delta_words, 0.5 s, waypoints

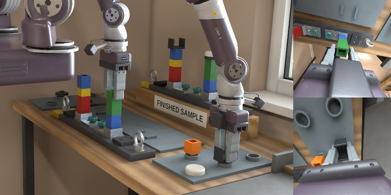R 217 409 1183, 0 100 0, 56 0 -83, 32. L -82 299 1365, 0 100 0, 56 0 -83, 44. Base. Camera 448, 1 22 98, 100 -4 0

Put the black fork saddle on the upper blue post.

R up 37 tipaway 0 close 32 L up 1 tipaway 0 B500500500
